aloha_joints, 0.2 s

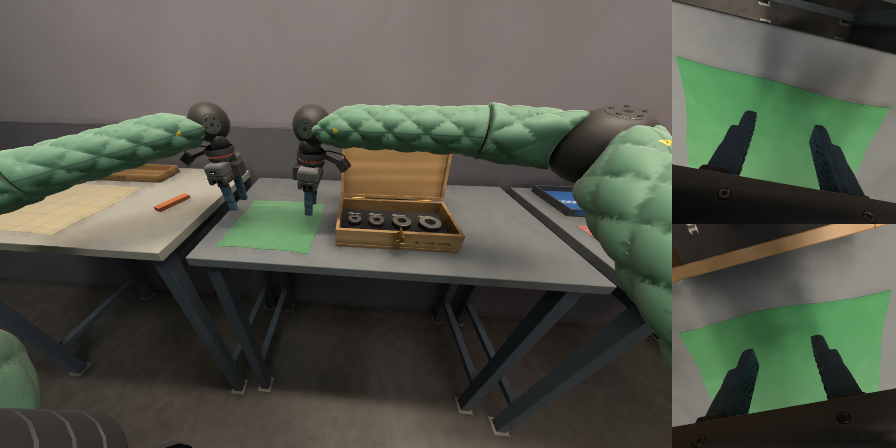R joints 104 7 -91 96 -76 84 -12, 649 248 70, -1 8 -100, -98 -18 0, 50. L joints 105 79 -92 119 -78 96 -38, 614 456 71, 2 -8 -100, 98 17 0, 51. Torso joints 455. Head 16 34. Camera 146 30 382, 79 23 -57, 28 -96 0
[1.840, 1.370, -1.599, 2.081, -1.367, 1.680, -0.667, 0.46, 1.818, 0.124, -1.597, 1.679, -1.323, 1.464, -0.206, 0.46, 0.455, 0.280, 0.594]

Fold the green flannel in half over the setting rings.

[1.832, 1.373, -1.601, 2.083, -1.374, 1.672, -0.670, 0.46, 1.813, 0.125, -1.601, 1.681, -1.329, 1.459, -0.206, 0.46, 0.454, 0.278, 0.593]
